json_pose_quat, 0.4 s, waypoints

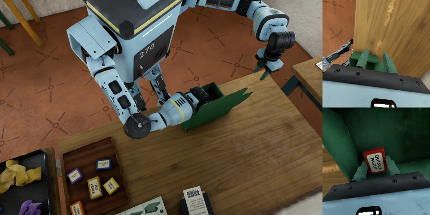R 396 -39 41, 0 0 -100, 41 91 0, 51. L 532 266 229, 0 0 -100, 91 -41 0, 40. Base. Camera 605 -477 999, -35 33 -88, 74 68 -3
{"right": {"position": [0.396, -0.039, 0.041], "rotation": [0.001, -0.210, -0.978, 0.001], "gripper": 0.051}, "left": {"position": [0.532, 0.266, 0.229], "rotation": [0.000, 0.839, 0.543, 0.000], "gripper": 0.040}, "base": [0.000, 0.000, 0.000]}

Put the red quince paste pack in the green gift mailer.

{"right": {"position": [0.396, -0.041, 0.023], "rotation": [-0.003, -0.207, -0.978, -0.003], "gripper": 0.040}}
